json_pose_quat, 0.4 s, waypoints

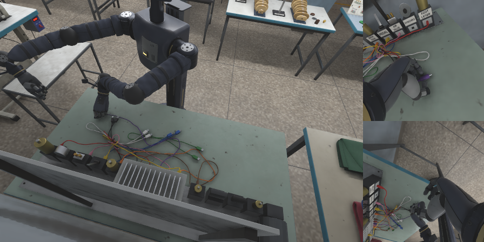R 656 -243 154, -24 91 -34, 9 -33 -94, 10, tips 18 29 107, 18 65 108, 6 43 74, -10 41 66, -22 40 59. L 503 -76 2, 17 -20 -96, -77 -64 0, 11, tips 17 -29 106, 17 -65 108, 7 -43 74, -10 -40 66, -21 -39 60. Base. Camera 684 677 862, -46 -34 -82, -65 76 5
{"right": {"position": [0.656, -0.243, 0.154], "rotation": [0.570, -0.812, -0.105, 0.072], "gripper": 0.010, "thumb": [0.018, 0.029, 0.107], "index": [0.018, 0.065, 0.108], "middle": [0.006, 0.043, 0.074], "ring": [-0.010, 0.041, 0.066], "little": [-0.022, 0.040, 0.059]}, "left": {"position": [0.503, -0.076, 0.002], "rotation": [0.057, 0.897, -0.421, 0.120], "gripper": 0.011, "thumb": [0.017, -0.029, 0.106], "index": [0.017, -0.065, 0.108], "middle": [0.007, -0.043, 0.074], "ring": [-0.010, -0.040, 0.066], "little": [-0.021, -0.039, 0.060]}, "base": [0.000, 0.000, 0.000]}

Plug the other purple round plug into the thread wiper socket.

{"right": {"rotation": [0.569, -0.813, -0.104, 0.070], "thumb": [0.017, 0.028, 0.106], "index": [0.018, 0.066, 0.108], "middle": [0.006, 0.044, 0.074]}, "left": {"position": [0.503, -0.078, 0.003], "thumb": [0.017, -0.028, 0.107], "index": [0.017, -0.066, 0.108], "little": [-0.021, -0.039, 0.059]}}
